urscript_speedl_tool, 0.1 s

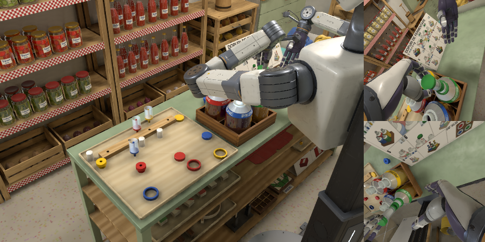R 489 693 1407, -48 33 -81, -1 92 39, 96, tips 15 -12 123, 21 106 124, 4 106 125, -13 107 122, -28 104 102. L 344 666 1259, 0 100 1, 3 1 -100, 37, tips 15 -18 124, 24 -71 125, 7 -69 125, -10 -43 56, -22 -42 51. Base. Camera 963, 0 61 80, 100 0 0

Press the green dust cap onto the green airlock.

speedl(in_tool([0.000, 0.000, 0.000, 0.00, 0.00, 0.00]), a=5) # right
rq_move(0) # right
set_thumb([0.000, 0.000, 0.000]) # right
set_index([0.000, 0.000, 0.000]) # right
set_middle([0.000, 0.000, 0.000]) # right
set_ring([0.000, 0.000, 0.000]) # right
set_little([0.000, 0.000, 0.000]) # right
speedl(in_tool([0.000, 0.000, 0.006, 0.00, 0.00, 0.00]), a=5) # left
rq_move(197) # left
set_thumb([0.000, 0.000, 0.000]) # left
set_index([0.000, 0.000, 0.000]) # left
set_middle([0.000, 0.000, 0.000]) # left
set_ring([0.000, 0.000, 0.000]) # left
set_little([0.000, 0.000, 0.000]) # left
set_base([0.000, 0.000, 0.00])
